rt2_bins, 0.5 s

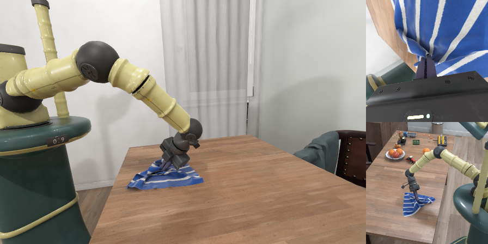R 426 300 33, -64 7 -77, 76 -8 -64, 3. Camera 847 -144 339, -57 80 -21, 82 57 -5

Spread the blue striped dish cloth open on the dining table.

0 124 129 134 128 128 128 191
